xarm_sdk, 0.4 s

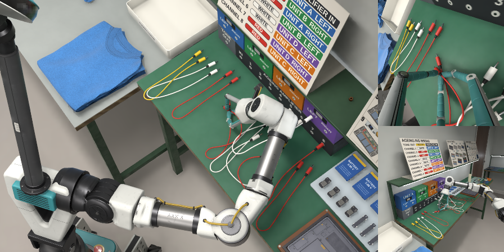R 586 -447 16, 29 50 -82, -42 -70 -58, 3, tips 0 -15 196, 4 4 197, -3 1 196. Base. Camera -341 -786 1829, 41 22 -89, 33 -94 -9
arm.set_servo_cartesian([585.8, -446.6, 16.0, -144.9, 0.0, -30.6])
arm.set_gripper_position(13)
arm.move_thumb(0.0, -14.6, 196.5)
arm.move_index(4.2, 4.0, 197.2)
arm.move_middle(-2.7, 1.1, 196.3)
base.move(0.0, 0.0, 0.0)

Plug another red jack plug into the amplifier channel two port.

arm.set_servo_cartesian([587.1, -446.8, 18.4, -145.1, 0.0, -30.6])
arm.set_gripper_position(35)
arm.move_thumb(0.0, -4.3, 194.1)
arm.move_index(-9.7, -5.6, 190.8)
arm.move_middle(9.7, -5.4, 190.8)
